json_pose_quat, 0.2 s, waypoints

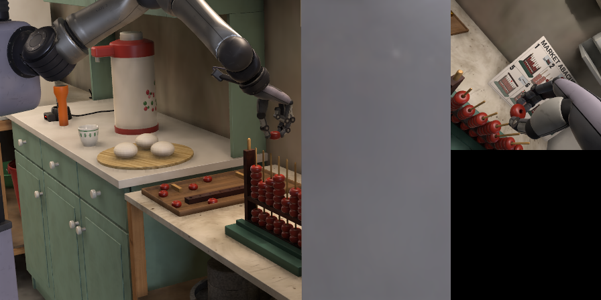R 242 -654 260, 0 0 -100, 91 -42 0, 18, tips 13 24 104, 20 55 105, 5 53 105, -9 36 47. Base. Camera -1053 -1510 628, 77 59 -25, 60 -80 -3
{"arm": {"position": [0.242, -0.654, 0.260], "rotation": [0.000, 0.843, 0.537, 0.001], "gripper": 0.018, "thumb": [0.013, 0.024, 0.104], "index": [0.020, 0.055, 0.105], "middle": [0.005, 0.053, 0.105], "ring": [-0.009, 0.036, 0.047]}, "base": [0.000, 0.000, 0.000]}

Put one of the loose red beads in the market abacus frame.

{"arm": {"position": [0.229, -0.685, 0.255], "rotation": [0.001, 0.844, 0.537, 0.000], "gripper": 0.003, "thumb": [0.015, 0.035, 0.101], "index": [0.019, 0.049, 0.103], "middle": [0.005, 0.050, 0.103]}}
